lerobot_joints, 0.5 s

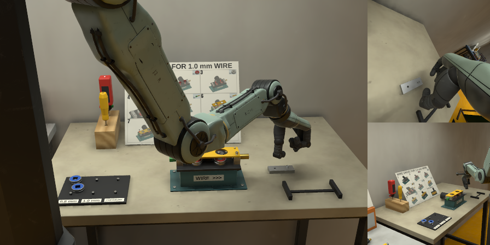R joints -7 22 75 -13 -63 9, 728 51 68, -2 -13 -99, 100 -4 -1, 27, tips 22 24 129, 22 88 131, 8 53 89, -13 49 79. Torso joints 789. Base. Camera -250 -601 699, 59 70 -42, 76 -65 -1
{"j1.pos": -7.3, "j2.pos": 22.3, "j3.pos": 75.4, "j4.pos": -13.3, "j5.pos": -63.1, "j6.pos": 9.4, "grip.pos": 24, "thumb_x.pos": 22.0, "thumb_y.pos": 24.2, "thumb_z.pos": 128.6, "index_x.pos": 21.9, "index_y.pos": 88.3, "index_z.pos": 130.6, "middle_x.pos": 8.2, "middle_y.pos": 52.6, "middle_z.pos": 89.2, "ring_x.pos": -13.4, "ring_y.pos": 48.6, "ring_z.pos": 79.4, "t1.pos": 788.7, "forward.pos": 0.0, "left.pos": 0.0, "turn_left.pos": 0.0}

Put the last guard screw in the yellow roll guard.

{"j1.pos": -6.6, "j2.pos": 23.8, "j3.pos": 71.6, "j4.pos": -13.3, "j5.pos": -60.1, "j6.pos": 9.3, "grip.pos": 23, "thumb_x.pos": 21.6, "thumb_y.pos": 24.5, "thumb_z.pos": 129.3, "index_x.pos": 22.2, "index_y.pos": 88.0, "index_z.pos": 130.5, "middle_x.pos": 8.2, "middle_y.pos": 52.7, "middle_z.pos": 88.9, "ring_x.pos": -13.4, "ring_y.pos": 48.6, "ring_z.pos": 78.8, "t1.pos": 788.7, "forward.pos": -0.1, "left.pos": 0.0, "turn_left.pos": 0.0}
